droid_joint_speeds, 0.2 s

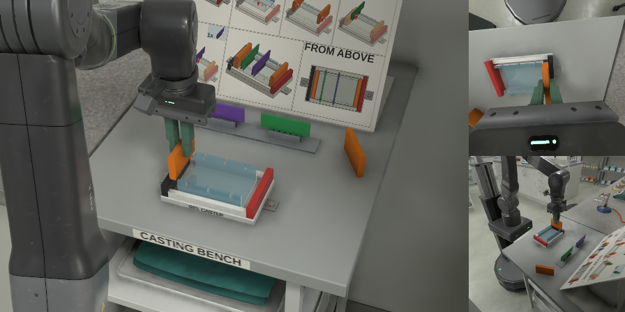R joints -7 23 92 0 65 15, 494 -14 83, 0 0 -100, 14 99 0, 11. Torso joints 401. Camera -337 -301 815, 74 18 -65, 22 -98 -1

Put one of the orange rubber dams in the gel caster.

[0.00, 0.03, 0.03, 0.00, -0.05, 0.00, 0.93, 0.000]
